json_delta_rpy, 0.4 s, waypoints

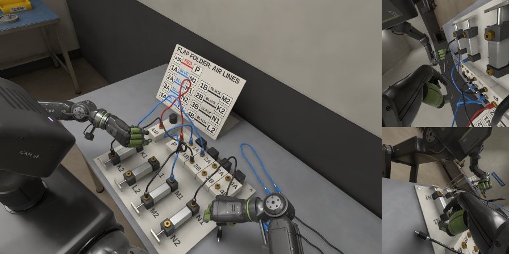R 335 -234 88, 1 29 -96, -50 83 24, 13, tips 15 27 124, 15 66 125, 6 43 74, -10 40 66, -21 39 59. L 395 102 189, 81 -47 -34, 50 86 1, 11, tips 15 -28 124, 15 -66 125, 6 -43 74, -10 -40 66, -21 -39 60. Base. Camera 15 -342 826, 58 40 -71, 61 -79 6

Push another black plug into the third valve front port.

{"right": {"position": {"x": 11.7, "y": -23.5, "z": -23.2}, "rotation": {"roll": -20.7, "pitch": 18.0, "yaw": -3.3}, "thumb": {"thumb_x": -0.1, "thumb_y": 0.1, "thumb_z": 0.0}, "index": {"index_x": 0.5, "index_y": -0.3, "index_z": 0.1}, "middle": {"middle_x": -0.2, "middle_y": 0.1, "middle_z": 0.1}, "ring": {"ring_x": 0.0, "ring_y": -0.2, "ring_z": 0.2}, "little": {"little_x": 0.2, "little_y": -0.1, "little_z": 0.0}}, "left": {"position": {"x": 0.5, "y": 0.2, "z": -0.3}, "thumb": {"thumb_x": 0.0, "thumb_y": -0.1, "thumb_z": 0.0}, "index": {"index_x": -0.1, "index_y": 0.2, "index_z": 0.0}, "middle": {"middle_x": -0.1, "middle_y": -0.3, "middle_z": -0.1}, "ring": {"ring_x": 0.0, "ring_y": 0.1, "ring_z": 0.0}, "little": {"little_x": 0.0, "little_y": 0.0, "little_z": 0.1}}}
